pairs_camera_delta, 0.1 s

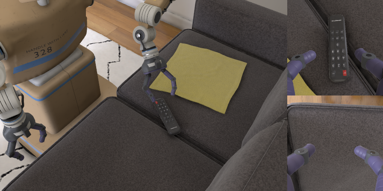R -346 161 924, 1 65 76, 62 -60 50, 62, tips 0 -40 146, 0 39 147. L 72 -2 1126, 29 94 17, -93 32 -17, 61, tips 0 39 146, 0 -38 146. Camera 942, -1 -65 -76

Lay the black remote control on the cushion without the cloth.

R: position x=+0 y=+0 z=+0 grip=+1 thumb thumb_x=+0 thumb_y=+0 thumb_z=+0 index index_x=+0 index_y=+0 index_z=+0 | L: position x=+0 y=+17 z=+15 rotation rx=+1.4 ry=-0.8 rz=+0.0 grip=-1 thumb thumb_x=+0 thumb_y=-1 thumb_z=+0 index index_x=+0 index_y=+0 index_z=+0
